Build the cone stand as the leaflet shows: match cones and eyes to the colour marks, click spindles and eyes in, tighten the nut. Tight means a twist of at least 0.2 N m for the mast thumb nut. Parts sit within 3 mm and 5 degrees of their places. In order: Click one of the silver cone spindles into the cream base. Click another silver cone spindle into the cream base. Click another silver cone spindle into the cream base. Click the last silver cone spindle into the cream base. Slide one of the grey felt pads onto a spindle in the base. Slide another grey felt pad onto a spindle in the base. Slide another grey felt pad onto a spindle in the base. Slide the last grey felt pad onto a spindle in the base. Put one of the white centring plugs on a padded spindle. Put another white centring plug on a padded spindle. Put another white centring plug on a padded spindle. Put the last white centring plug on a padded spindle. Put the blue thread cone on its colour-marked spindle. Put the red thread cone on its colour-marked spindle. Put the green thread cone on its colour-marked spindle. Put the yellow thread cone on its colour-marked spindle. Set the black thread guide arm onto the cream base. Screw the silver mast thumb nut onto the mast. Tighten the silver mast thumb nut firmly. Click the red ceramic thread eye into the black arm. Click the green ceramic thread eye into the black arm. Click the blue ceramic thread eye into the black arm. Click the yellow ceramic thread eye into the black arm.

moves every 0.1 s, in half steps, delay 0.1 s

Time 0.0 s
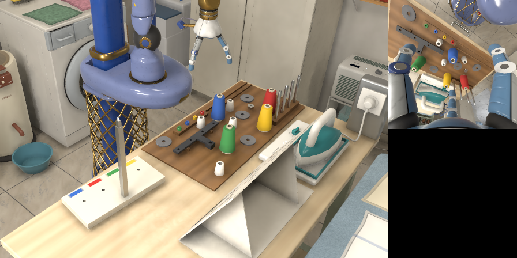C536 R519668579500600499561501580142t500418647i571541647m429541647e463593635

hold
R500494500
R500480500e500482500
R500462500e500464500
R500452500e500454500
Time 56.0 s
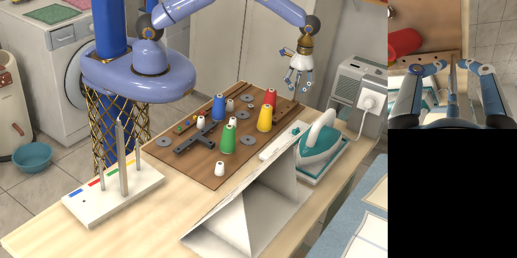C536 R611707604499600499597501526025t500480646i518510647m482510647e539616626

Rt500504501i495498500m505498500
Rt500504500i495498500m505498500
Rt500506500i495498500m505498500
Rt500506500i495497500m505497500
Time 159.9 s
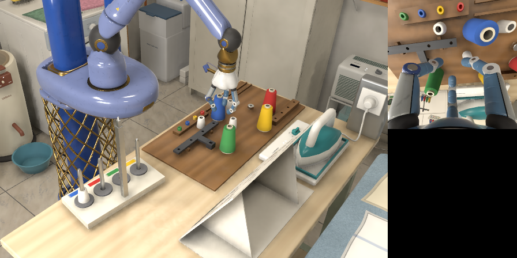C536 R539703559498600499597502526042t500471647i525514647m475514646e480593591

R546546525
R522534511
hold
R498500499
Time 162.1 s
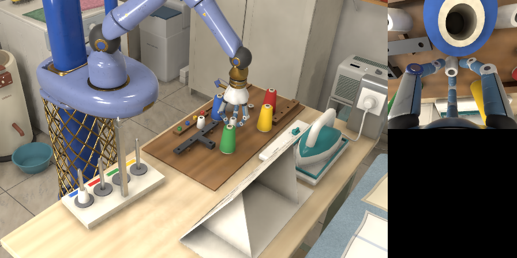C536 R548721564499600499597501526032t500476647i520512647m478513646e494605592

Rt500505500i495497500m504498500
Rt500505500i495497500m504498500
Rt500501500i499499500m500499500
R501496498t500504498i495497497m504497498
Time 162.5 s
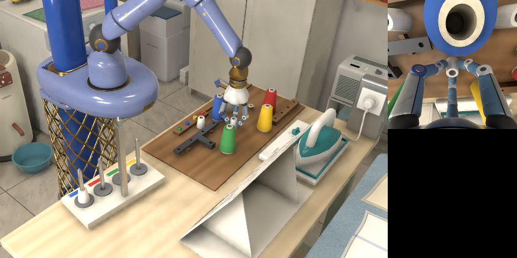C536 R548721564499600499597501526023t500481647i516509648m482511647e494605592

R501494498t500507496i490495494m509495495
R500490500t500509495i488493493m512494494
R500484500
R500476500i490494495
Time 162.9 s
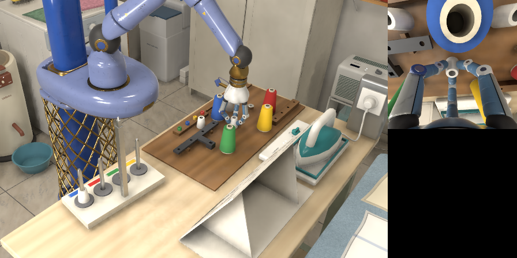C536 R548719564499600499597501526021t500482646i515509646m482510646e493605592

R501470498t500508497
R500480500
R500492500
hold
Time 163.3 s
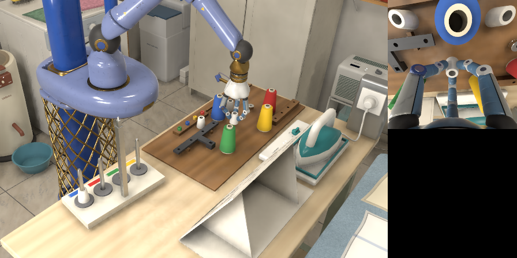C536 R548715564499600499597501526021t500482646i515509646m483510646e491603592

hold
R482476491
R461454480
R434454465
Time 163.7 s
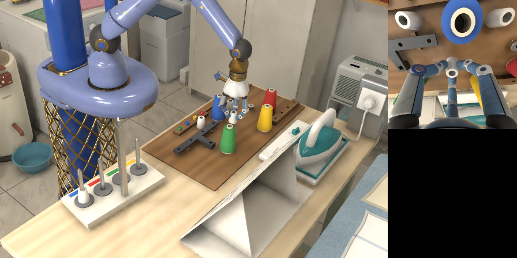C536 R546712563499600499597501526021t500482646i515509646m483510646e490601592

R417470454
R408478449
R404478449
R405476447e448470490
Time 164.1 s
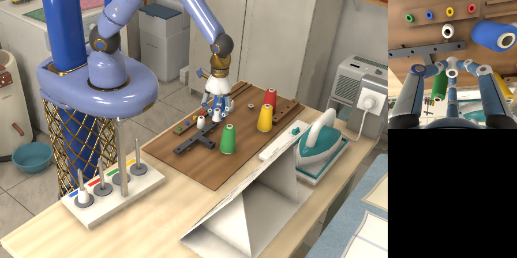C536 R531706555500600499597500526021t500482646i515509646m483510646e478592589

R408478444
R408478444
R405476445
R405476447
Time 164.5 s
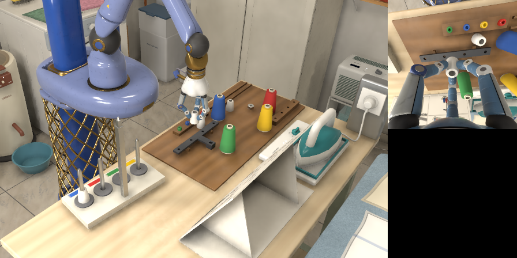C536 R509701542500600499597500526021t500482646i515509646m483511646e467586586

R407478448
R407478448m510493495
R409478447
R407478448
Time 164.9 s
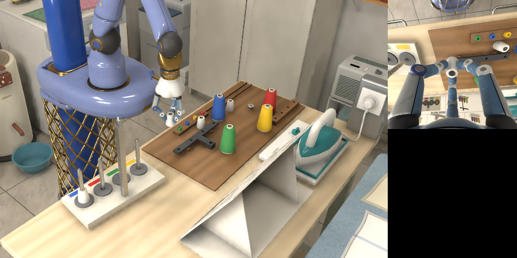C536 R489696532500600500597500526021t500482646i515509646m482510646e456583584

R406480450
R406478450
R407478446
R411478443
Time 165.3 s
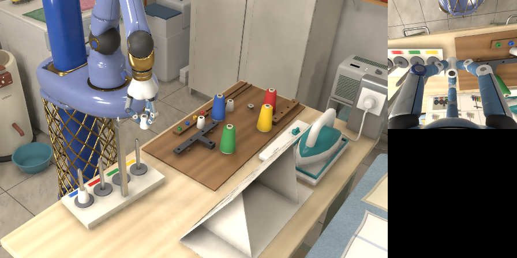C536 R469691521500600500597500526021t500482646i515509646m482510646e448581582

R413478438
R425478429t500507497i492495496m509494496
R435478419t500508496i491494495m510493495e520518454
R454478411
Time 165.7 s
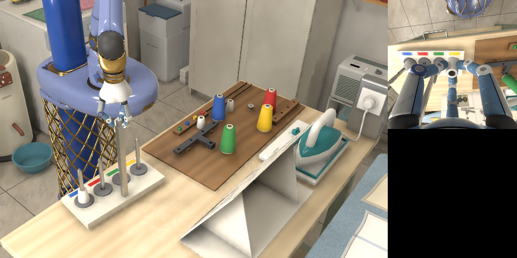C536 R452687507500600500597500526021t500482646i515509646m482510646e447582577

R469478404
R480480398
R489484397
R494504412
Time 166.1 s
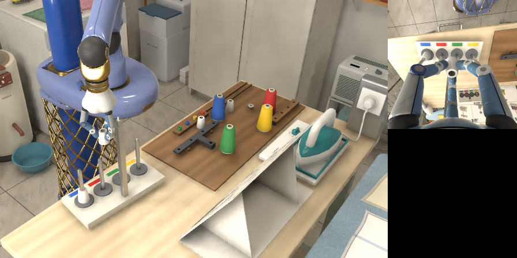C536 R446682487499600500597501526021t500482646i515508646m482510646e452589562

R497522437
R498522467
hold
Rt500507497i493496497m509494496
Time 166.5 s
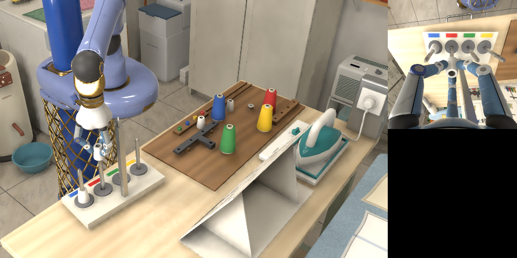C536 R445685475499600500597501526021t500482646i515508646m482510646e454597550

Rt500506498i494497498m507495497
R500500500
R500506500
R499516502m508495496
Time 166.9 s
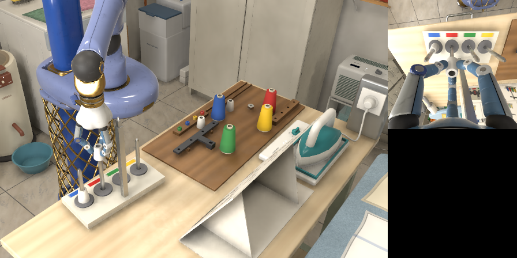C536 R445685475499600499597501526022t500482646i515509647m482510646e454596551

R497528501
R496538499
R496552499
R497568501
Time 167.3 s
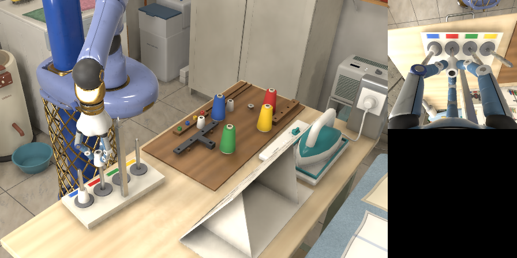C536 R444692475499600500597501526021t500482646i515509647m482510646e454598549

R499578504
R500580504i493495496m509494496e516526476
R501568503t500507497i492494496m510493495
R500554500t499508496i491494495m511492494
